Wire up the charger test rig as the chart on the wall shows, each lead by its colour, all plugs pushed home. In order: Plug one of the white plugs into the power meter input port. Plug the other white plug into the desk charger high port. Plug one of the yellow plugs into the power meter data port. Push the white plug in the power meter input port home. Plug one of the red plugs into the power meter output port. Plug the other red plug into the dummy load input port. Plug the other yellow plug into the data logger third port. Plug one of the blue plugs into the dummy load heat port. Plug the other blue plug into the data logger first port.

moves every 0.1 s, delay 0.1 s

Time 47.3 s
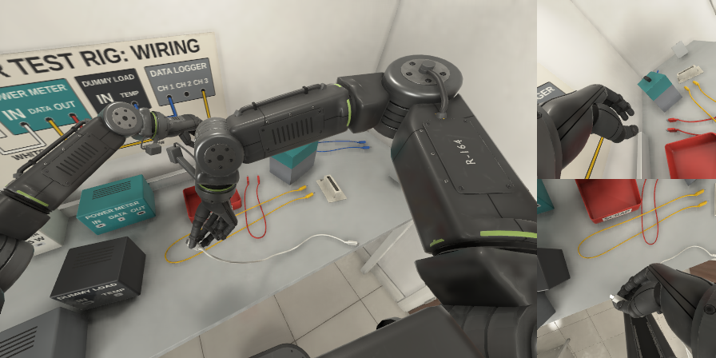C546 R467594297450559436535581548003t512531605i520546606m506547605r492536547l482535543e553537325 L455589369529592526431539439016t513475604i520447605m505447605r492466555l482467550e401569276 E482546

B499568520
B499567520
B499564519
B498561518
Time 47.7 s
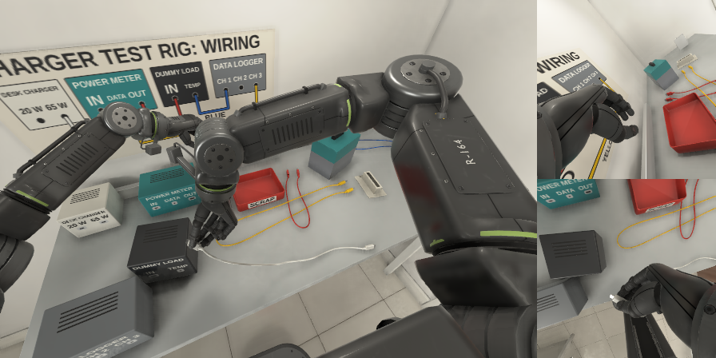C546 R467594298451559436535581548003t512531605i520546606m506547605r492536547l482535543e553537325 L455589370529592526431539439016t513475604i520447605m505447605r492466555l482467550e402569276 E482546

B499556517
B499549515
B499542512
B499535510
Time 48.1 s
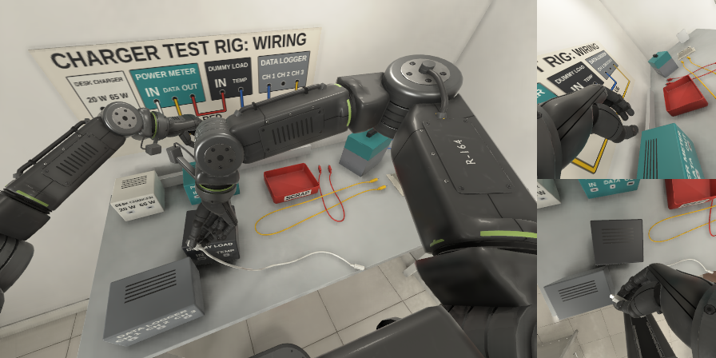C546 R467594298451559436535580548003t512531605i520546606m506547605r492536547l482535543e557537326 L455589370529592526431539439016t513475604i520447605m505447605r492466555l482467550e405569278 E482546

B500526508
B500516505
B500507502
hold
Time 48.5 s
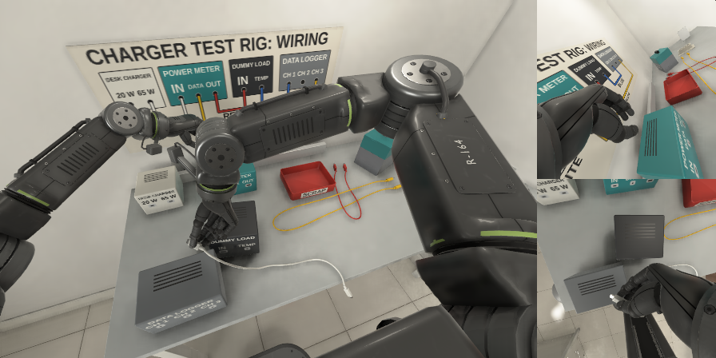C546 R467594298451559436535581548003t512531605i520546606m506547605r492536547l482535543e555537326 L456589370529592526431539439016t513475604i520447605m505447605r492466555l482467550e404569277 E482546

hold
hold
hold
hold
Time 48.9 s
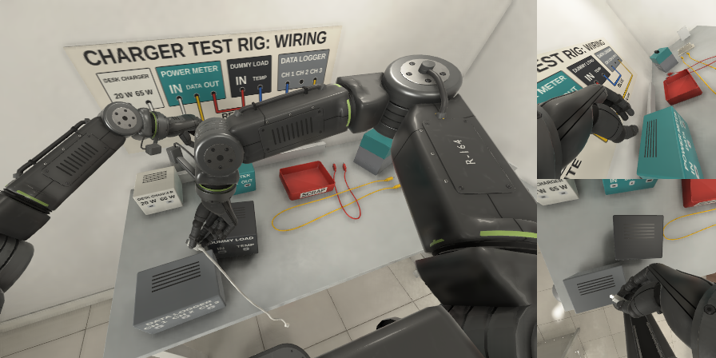C546 R467594298450559436535581548003t512531605i520546606m506547605r492536547l482535543e553537325 L455589370529592526431539439016t513475604i520447605m505447605r492466555l482467550e402569276 E482546

hold
Rt503516494m499493497
hold
E501502
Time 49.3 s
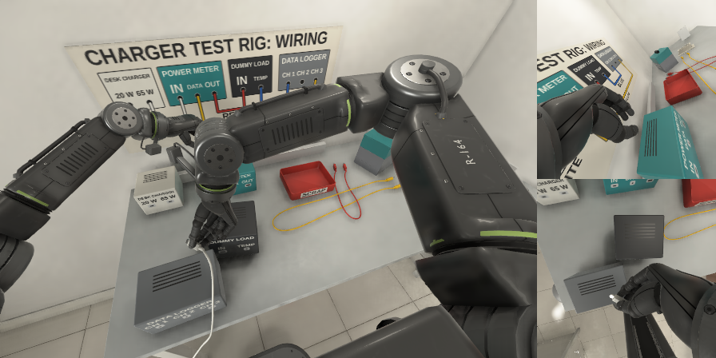C546 R467594298451559436535581548003t512531605i520546606m506547605r492536547l482535543e553537326 L455589370529592526431539439016t513475604i520447605m505447605r492466555l482467550e402569276 E482546

E511518
E527543
E541566
E543570
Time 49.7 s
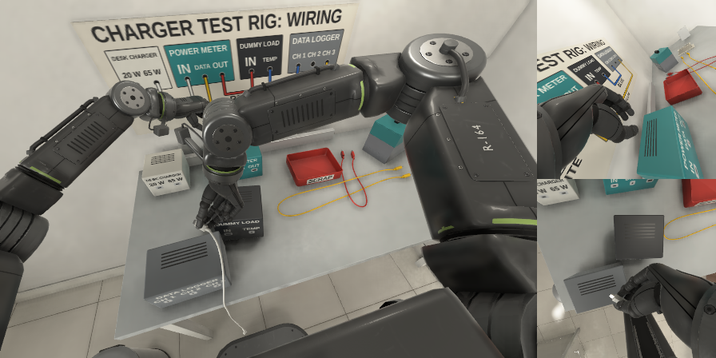C552 R471592301447559439537581546003t513531605i520546606m505547605r492536547l482535543e559535323 L464588373530592524427539443016t513475604i520447605m505447605r492466555l482467550e405568283 E485552

E532552
hold
hold
hold
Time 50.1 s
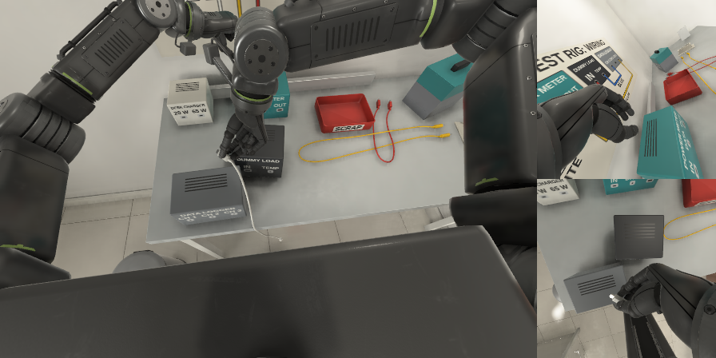C564 R480588307439559447543581540003t513531605i520546606m505547605r492536547l482535543e570531318 L482584380533592520420539454016t513475604i520447605m505447605r492466555l482467550e412564298 E493564

hold
hold
hold
hold
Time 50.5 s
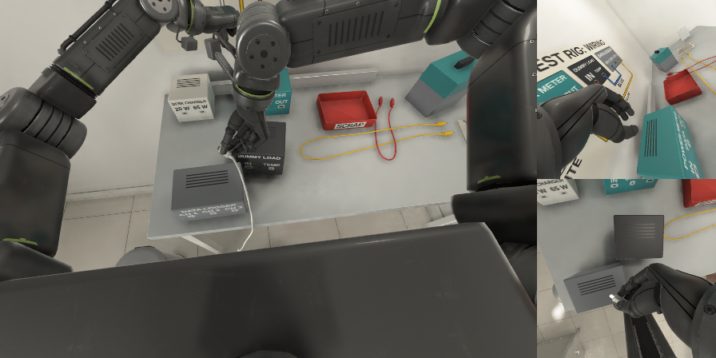C565 R480588307439559447543581540003t513531605i520546606m505547605r492536547l482535543e570531318 L483584380533592520420539454016t513475604i520447605m505447605r492466555l482467550e413564299 E493564

hold
hold
hold
hold
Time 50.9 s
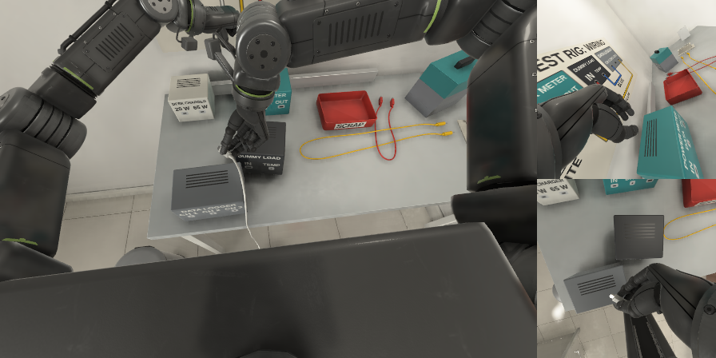C565 R480588307439559447543581540003t513531605i520546606m505547605r492536547l482535543e570531318 L483584380533592520420539454016t513475604i520447605m505447605r492466555l482467550e413564299 E493564

hold
hold
hold
hold
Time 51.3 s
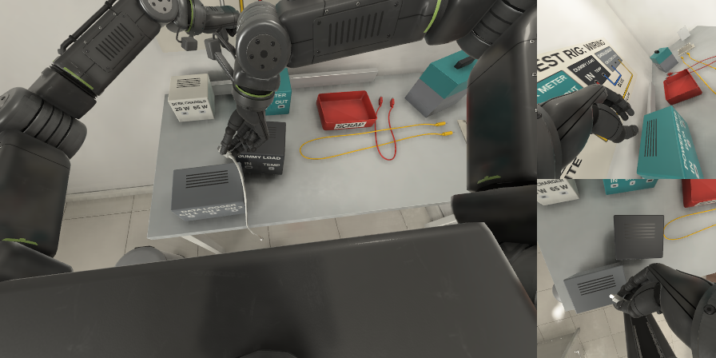C565 R480588307439559447543581540003t513531605i520546606m505547605r492536547l482535543e570531318 L483584380533592520420539454016t513475604i520447605m505447605r492466555l482467550e413564299 E493564

hold
hold
hold
hold
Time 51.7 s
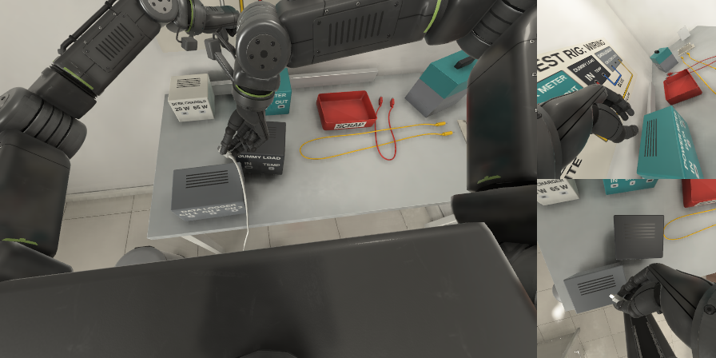C565 R480588307439559447543581540003t513531605i520546606m505547605r492536547l482535543e570531318 L483584380533592520420539454016t513475604i520447605m505447605r492466555l482467550e413564299 E493564

hold
hold
hold
hold
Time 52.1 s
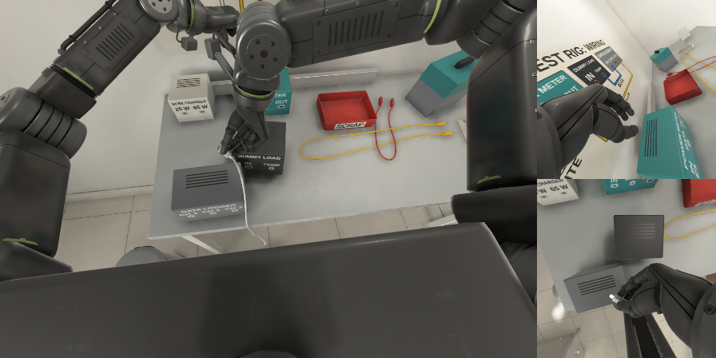C565 R480588307439559447543581540003t513531605i520546606m505547605r492536547l482535543e570531318 L483584380533592520420539454016t513475604i520447605m505447605r492466555l482467550e413564299 E493564

hold
hold
hold
hold
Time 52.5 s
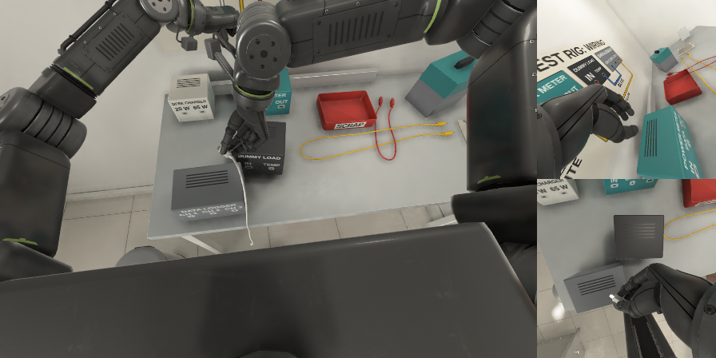C565 R480588307439559447543581540003t513531605i520546606m505547605r492536547l482535543e570531318 L483584380533592520420539454016t513475604i520447605m505447605r492466555l482467550e413564299 E493564

hold
hold
hold
hold
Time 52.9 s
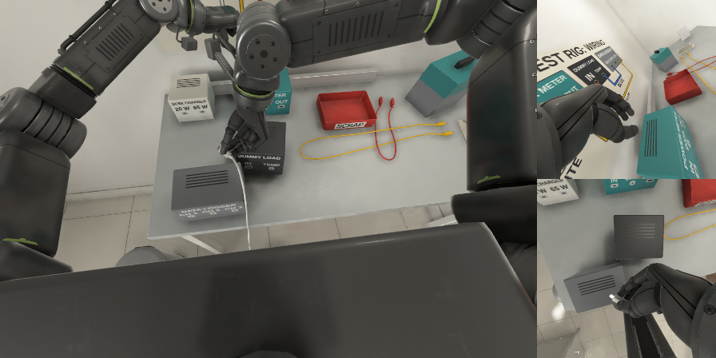C565 R480588307439559447543581540003t513531605i520546606m505547605r492536547l482535543e570531318 L483584380533592520420539454016t513475604i520447605m505447605r492466555l482467550e413564299 E493564

hold
hold
hold
hold
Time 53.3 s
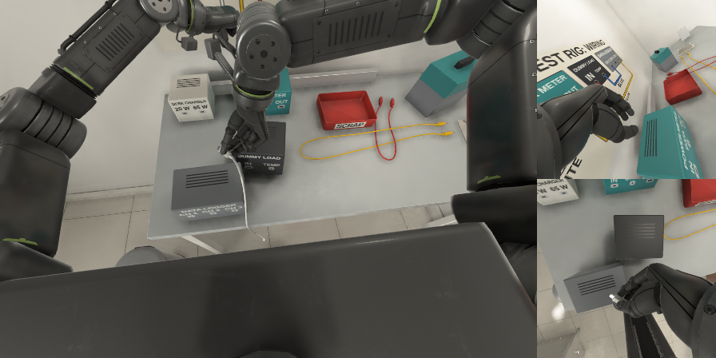C565 R480588307439559447543581540003t513531605i520546606m505547605r492536547l482535543e570531318 L483584380533592520420539454016t513475604i520447605m505447605r492466555l482467550e413564299 E493564

R501499499
R504496502501501500500
R509491506502502501500
R518484512503504503500
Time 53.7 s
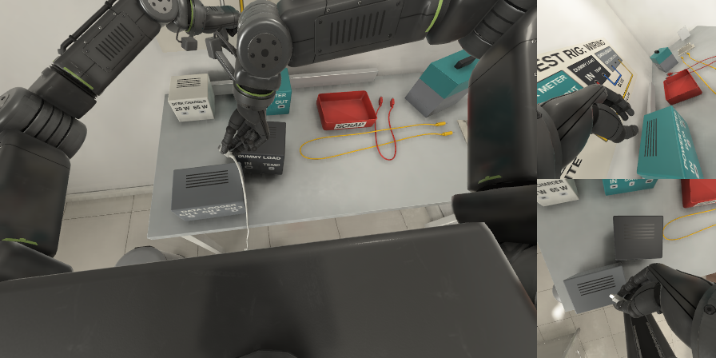C565 R481588308439559448544580540003t513531605i520546606m505547605r492536547l482535543e571531318 L483584380533592520420539454016t513475604i520447605m505447605r492466555l482467550e413564299 E493564

R526477517505506504500
R534471524506509505500
R539466529508510505500
R543463532508511506500
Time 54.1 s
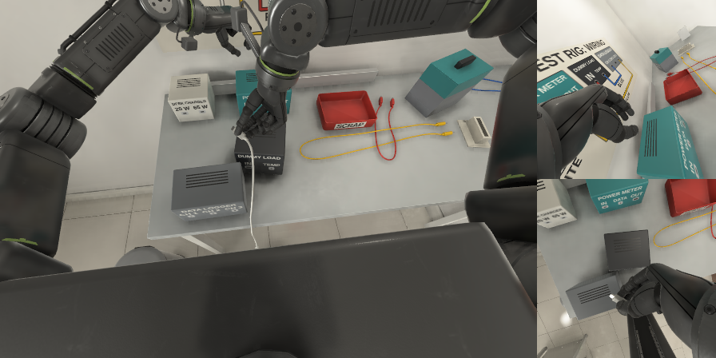C565 R489580315432559456543580542003t513531605i520546606m505547605r492536547l482535543e581529314 L483584380533592520420539454016t513475604i520447605m505447605r492466555l482467550e413564299 E493564

R545461533508511506500t503518493i498490496m499492496
R546461533508512506500t503520492i498489495m499491495e540495470
R546462533509512506500t504521491m499490495e537490467
R546462534509512506500e532491468
